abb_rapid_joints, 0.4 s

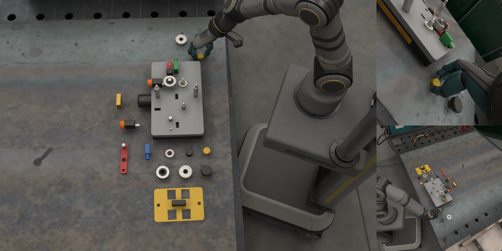R joints -13 17 -30 125 74 37 -108, 457 -17 17, 0 1 -100, 84 54 0, 15, tips 13 26 104, 20 54 105, 6 53 105. Torso joints 505. Base. Camera 216 764 1215, 14 -40 -91, -93 -36 1
MoveAbsJ [-12.6,17.3,-29.8,124.7,73.9,36.5,-108.1], vmax, fine, tool0;
g_MoveTo 15.4;
Set_thumb [13.1,25.8,104.4];
Set_index [20.1,54.2,105.1];
Set_middle [5.6,53.3,105.1];
Set_torso [505.5];
Set_base [0.0,0.0,0.0];

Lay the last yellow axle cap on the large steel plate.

MoveAbsJ [-13.0,16.4,-30.2,124.7,72.4,36.5,-106.6], vmax, fine, tool0;
g_MoveTo 24.1;
Set_thumb [13.2,19.5,104.6];
Set_index [20.4,59.9,105.4];
Set_middle [5.6,59.2,105.3];
Set_base [0.1,0.0,0.0];
